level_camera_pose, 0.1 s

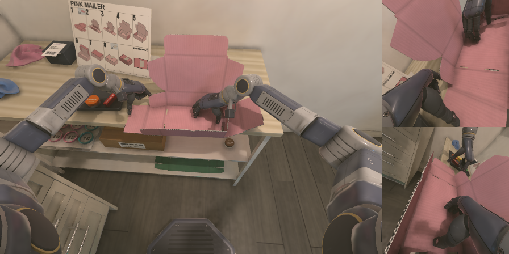R 67 578 444, -1 100 1, -93 -1 36, 78, tips 15 0 125, 21 94 126, 4 92 125, -13 94 121, -28 95 107. L -211 553 499, 0 100 0, -70 0 -71, 71, tips 15 12 123, 15 -105 124, 6 -44 74, -10 -40 66, -22 -39 60. Base. Head 0 55. Camera 595, 0 82 57, 100 0 0
R517645361499600501407499536078t500500500i500500500m500500500r500500500l500500500 L447638375500600500430500429071t500500500i500500500m500500500r500500500l500500500 B500500500 E500500

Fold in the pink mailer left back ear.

R517648361500600500406500535079t500502500m499507501l500501500 L452638365500600500430500429072t501500500
